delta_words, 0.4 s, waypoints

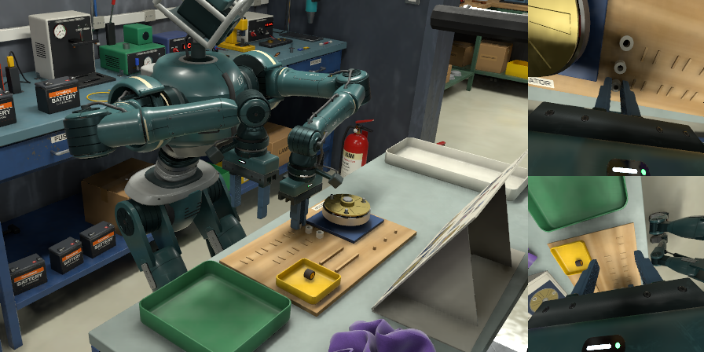R -10 541 1006, 0 100 0, -76 0 65, 60. L 108 665 1167, 0 100 0, -65 0 -76, 16. Base. Camera 1575, 2 42 91, 100 -4 0

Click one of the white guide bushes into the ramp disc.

R right 0 L right 3 up 53 away 2 tipaway 0 close 16 B500500500
